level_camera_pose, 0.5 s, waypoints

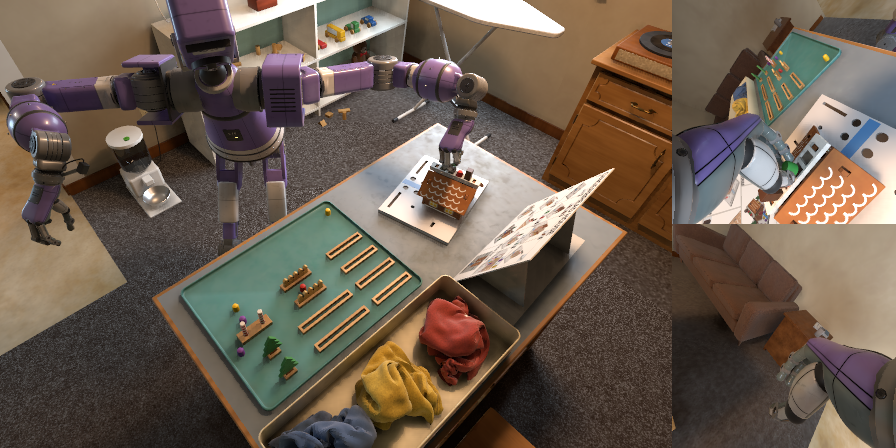R -694 814 675, 0 100 0, -41 0 -91, 34, tips 15 22 125, 24 71 126, 6 71 125, -10 40 66. L 343 833 951, 27 95 -12, 67 -10 73, 9, tips 15 -34 124, 24 -60 125, 6 -56 125, -10 -43 56. Base. Camera 1816, 0 76 65, 100 1 0
R326704419500600500459500409034t500500500i500500500m500500500r500500500 L586708488527595488567490573009t500500500i500500500m500500500r500500500 B500500500

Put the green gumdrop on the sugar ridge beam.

Rr500500499 L586709488529594482568493573000t501491498i499506498m500503499
